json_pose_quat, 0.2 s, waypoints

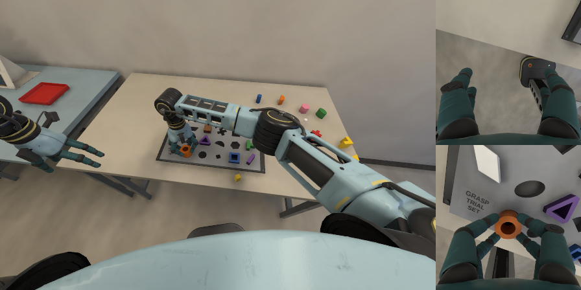R 457 86 50, -11 -2 -99, 27 -96 -1, 27, tips 19 -22 131, 19 21 130, -19 21 130, -19 -22 131. L 378 399 164, 0 0 -100, 0 -100 0, 112, tips 19 66 131, 19 -66 131, -19 -66 131, -19 66 131. Base. Camera 124 -6 561, 55 -7 -83, -13 -99 0
{"right": {"position": [0.457, 0.086, 0.050], "rotation": [0.004, 0.989, 0.137, -0.055], "gripper": 0.027, "thumb": [0.019, -0.022, 0.131], "index": [0.019, 0.021, 0.130], "middle": [-0.019, 0.021, 0.130], "ring": [-0.019, -0.022, 0.131]}, "left": {"position": [0.378, 0.399, 0.164], "rotation": [0.000, -1.000, 0.000, 0.001], "gripper": 0.112, "thumb": [0.019, 0.066, 0.131], "index": [0.019, -0.066, 0.131], "middle": [-0.019, -0.066, 0.131], "ring": [-0.019, 0.066, 0.131]}, "base": [0.000, 0.000, 0.000]}

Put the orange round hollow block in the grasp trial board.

{"right": {"position": [0.455, 0.086, 0.046], "rotation": [-0.003, 0.990, 0.137, -0.007], "gripper": 0.012, "thumb": [0.018, -0.014, 0.129], "index": [0.020, 0.007, 0.125], "middle": [-0.018, 0.007, 0.125], "ring": [-0.018, -0.007, 0.126]}, "left": {"rotation": [0.001, -1.000, 0.000, 0.001]}}
